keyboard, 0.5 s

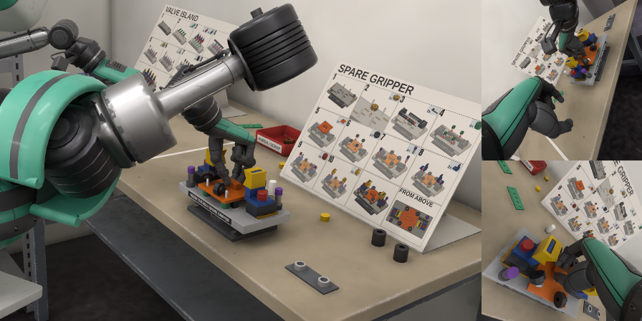R 15 506 1192, 12 99 -12, 82 -2 58, 7, tips 15 35 123, 24 57 125, 6 58 125, -10 43 56, -22 41 51. L -193 436 1305, 20 97 14, -98 19 11, 22, tips 15 -21 124, 15 -73 126, 6 -44 74, -10 -40 66, -21 -39 59. Base. Camera 593, 2 36 93, 100 -6 0

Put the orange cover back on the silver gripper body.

R> z2 thumb -9 -46 28 index 6 31 18 middle 2 24 14 L> x1
